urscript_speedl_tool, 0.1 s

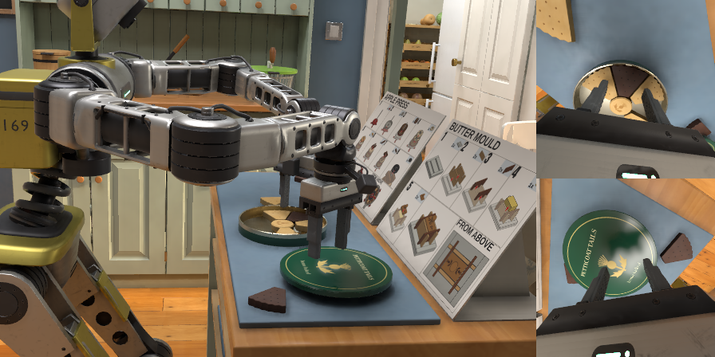R 121 380 974, 0 100 0, -71 0 -70, 60. L 86 413 1297, 0 100 0, 79 0 -62, 60. Base. Camera 471, 1 26 96, 100 -5 0

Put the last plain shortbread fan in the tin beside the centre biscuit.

speedl(in_tool([0.000, 0.000, 0.000, 0.00, 0.00, 0.00]), a=5) # right
rq_move(116) # right
speedl(in_tool([0.078, -0.118, -0.037, 0.00, 0.00, 0.23]), a=5) # left
rq_move(116) # left
set_base([0.000, 0.000, 0.00])
